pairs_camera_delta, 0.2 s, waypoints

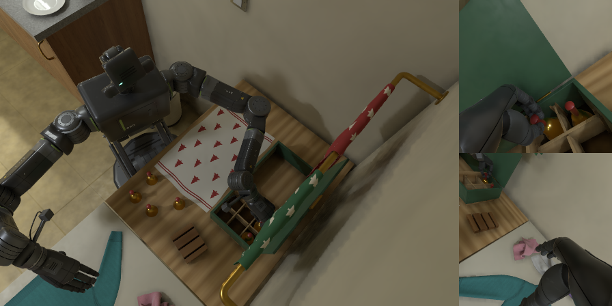R -447 336 904, -7 41 91, 90 42 -13, 96, tips 15 -12 123, 21 106 124, 4 106 125, -13 107 122, -28 104 102. L 124 268 1194, 9 54 84, -74 -52 42, 4, tips 15 -35 124, 24 -52 125, 7 -56 125, -10 -43 56, -22 -42 51. Base. Camera 2052, 7 -41 -91

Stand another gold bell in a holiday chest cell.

R: position x=+0 y=+0 z=+0 rotation rx=+0.0 ry=+0.0 rz=+0.0 thumb thumb_x=+0 thumb_y=+0 thumb_z=+0 index index_x=+0 index_y=+0 index_z=+0 middle middle_x=+0 middle_y=+0 middle_z=+0 ring ring_x=+0 ring_y=+0 ring_z=+0 little little_x=+0 little_y=+0 little_z=+0 | L: position x=-1 y=+4 z=+9 rotation rx=+0.2 ry=-0.3 rz=+0.2 grip=-4 thumb thumb_x=-1 thumb_y=-10 thumb_z=-3 index index_x=-1 index_y=+4 index_z=-1 middle middle_x=+0 middle_y=+6 middle_z=-3 ring ring_x=+0 ring_y=+1 ring_z=+0 little little_x=+0 little_y=+0 little_z=+0 | base forward=+0 left=+0 turn_left=+0.0
